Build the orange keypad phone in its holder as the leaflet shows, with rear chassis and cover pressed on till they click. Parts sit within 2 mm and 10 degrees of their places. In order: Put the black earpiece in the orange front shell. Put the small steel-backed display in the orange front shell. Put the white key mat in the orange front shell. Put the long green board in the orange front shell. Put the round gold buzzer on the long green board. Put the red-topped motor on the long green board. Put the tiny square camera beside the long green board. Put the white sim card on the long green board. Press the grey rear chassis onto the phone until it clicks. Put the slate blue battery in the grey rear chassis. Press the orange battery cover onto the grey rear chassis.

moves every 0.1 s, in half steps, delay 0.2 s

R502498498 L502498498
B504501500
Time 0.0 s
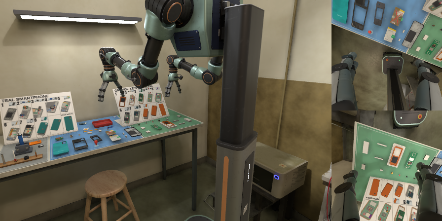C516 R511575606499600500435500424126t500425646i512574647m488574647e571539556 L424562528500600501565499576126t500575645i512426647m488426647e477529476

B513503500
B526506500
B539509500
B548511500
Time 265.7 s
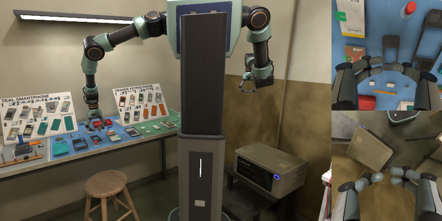C516 R642576598500600501407500536013t500485630i512514630m488515631e632542522 L385620546500600500419500441016t500517629i512484631m488484631e413496507

hold
L502498498
hold
hold
hold
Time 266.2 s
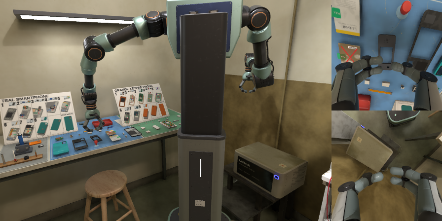C516 R642576598500600501407500536013t500485630i512514630m488515631e632542522 L383620544499600500421499439016t500517629i512484631m488484631e413497506

hold
hold
L504496497
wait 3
Lt500502503i500498502m500498502
Lt500514512i500486511m500486511
Lt500535518i500464517m500465517
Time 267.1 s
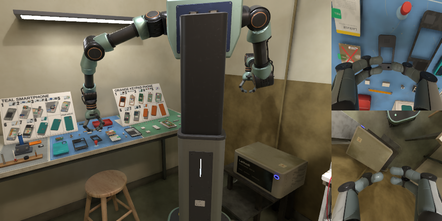C516 R642576598500600501407500536013t500485630i512514630m488515631e632542522 L383620544499600500421499439016t500517629i512484631m488484631e413496507

Lt500546514i500452514m500452514
Lt500540505i500457505m500457505
Lt500527498
Li500488498m500488498
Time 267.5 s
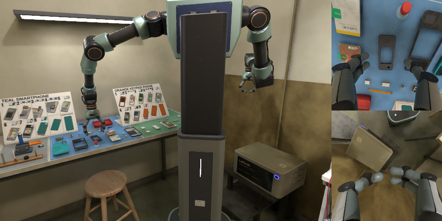C516 R642576598500600501407500536013t500485630i512514630m488515631e632542522 L383620544499600500421499439094t500556648i512444649m488445649e413496507

hold
hold
L502502498t500489500i500509500m500508500
L500506498t500487500i500512500m500512500
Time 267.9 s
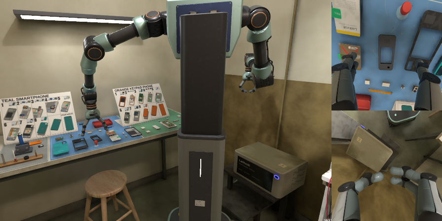C516 R642576598500600501407500536013t500485630i512514630m488515631e632542522 L383620544499600500421499439126t500574646i512426647m488426647e413496507

L500510498t500488499i500511499
L500514498t500492499i500510499m500509499
L502516498t500494500i500511500m500510500
L502516498500498500500t500495500i500512500m500511500
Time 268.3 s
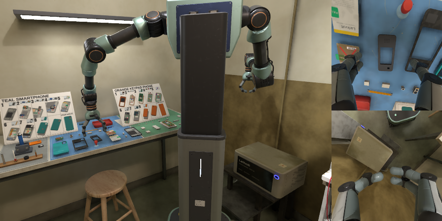C516 R642576598500600501407500536013t500485630i512514630m488515631e632542522 L383622544499600500421499439106t500561645i512439647m488438647e414499506

L502512498t500495500i500512500m500511500
L502512498t500494500i500512500m500511500
L502508498t500493500i500511500m500511500
L502504500t500492500i500505500m500509500
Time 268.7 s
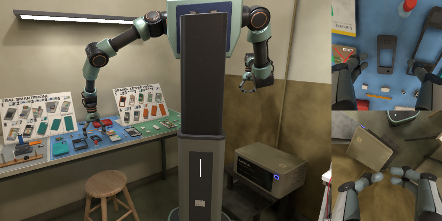C516 R642576598500600501407500536013t500485630i512514630m488515631e632542522 L383625544500600499421499439086t500554646i512452647m488451647e416504505

L502500498t500492500i500504500m500505500
Lt500491500m500503500
Lt500502500
Lt500497500i500505500m500506500
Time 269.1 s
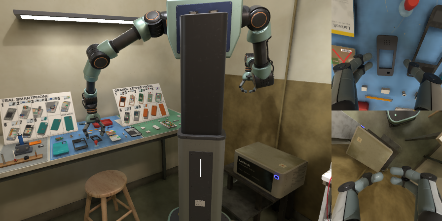C516 R642576598500600501407500536013t500485630i512514630m488515631e632542522 L383627544499600499421499439070t500547646i512460647m488460647e417506505

Lt500499500i500501500m500501500
Lt500494500i500502500m500502500
Lt500497500i500499500m500498500
Lt500497500
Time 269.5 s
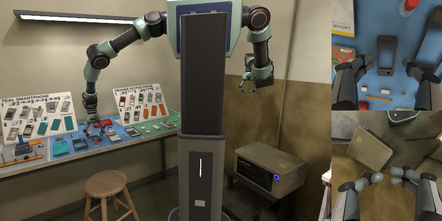C516 R642576598500600501407500536013t500485630i512514630m488515631e632542522 L383627544499600499421499439063t500543646i512463647m488463647e417506505

Lt500499500
L502502502i500499500
L505506503498502500500
L505510503
L502510502
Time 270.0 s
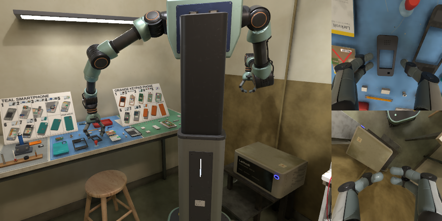C516 R642576598500600501407500536013t500485630i512514630m488515631e632542522 L383627544499600499421499439061t500540646i512462647m488462647e418507505

L500508500
L502506498
L502504498
hold
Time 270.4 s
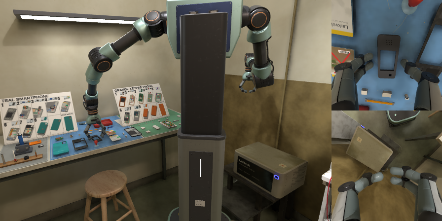C516 R642576598500600501407500536013t500485630i512514630m488515631e632542522 L383629545500600498421499439061t500540646i512462647m488462647e420510505

hold
Li500499500m500499500
hold
hold
Lt500492500i500508500m500508500
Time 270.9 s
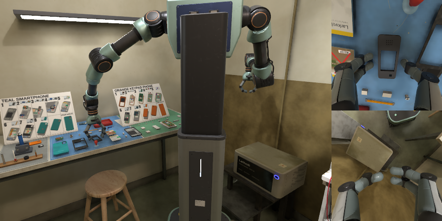C516 R642576598500600501407500536013t500485630i512514630m488515631e632542522 L383630545500600499421499439061t500540646i512462646m488462646e420511506

Lt500499500i500501500m500501500
Lt500495499i500504500m500504500
Lt500492498i500507499m500508499
Lt500491498i500509499m500509499
Lt500493499
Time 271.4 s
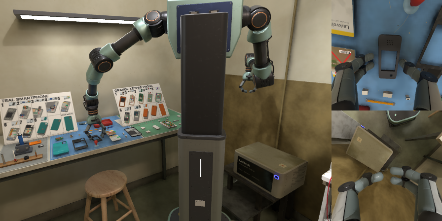C516 R642576598500600501407500536013t500485630i512514630m488515631e632542522 L384630545500600499421499439054t500535645i512464646m488464646e420511506

L497502496t500494499i500507499m500508499
Lt500498500i500504500m500505500
hold
Li500504500
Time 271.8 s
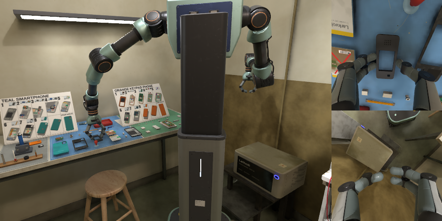C516 R642576598500600501407500536013t500485630i512514630m488515631e632542522 L384630545500600499421499439041t500528644i512470646m488470646e420511506

Lt500498500
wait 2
L499496494t500497500i500504500
L499492494
L499488496i500504500m500504500
L499486496t500496500i500504500m500504500
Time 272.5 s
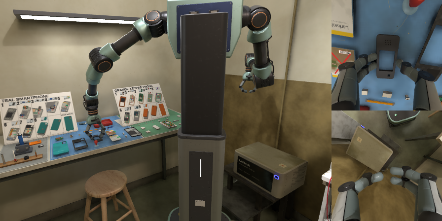C516 R642576598500600501407500536013t500485630i512514630m488515631e632542522 L384629545500600499421499439040t500528645i512471646m488471646e420511505

Li500504500m500504500
Lt500502501i500499501m500500501
hold
hold
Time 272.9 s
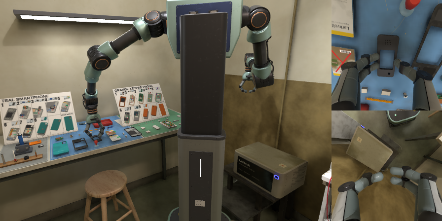C516 R642576598500600501407500536013t500485630i512514630m488515631e632542522 L383628544499600498421498439032t500524645i512475646m488475646e418508505

Li500499500
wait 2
L502486500
L500478500
L500480498
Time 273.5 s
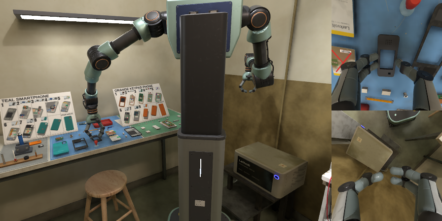C516 R642576598500600501407500536013t500485630i512514630m488515631e632542522 L383628545499600498421499439037t500527645i512473647m488474647e418508505

hold
hold
hold
Lt500503501i500498501m500497501
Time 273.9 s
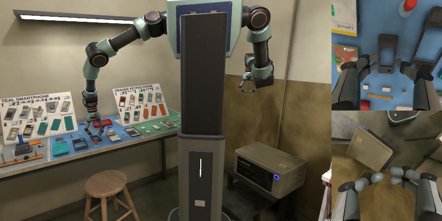C516 R642576598500600501407500536013t500485630i512514630m488515631e632542522 L383625545499600498421498439037t500527645i512473647m488474647e416504505

Lt500512503i500487503m500487503
Lt500530504i500474503m500474503
Lt500539500i500462500m500462500
Lt500532498i500464497m500464497
Lt500519497
Lt500507498
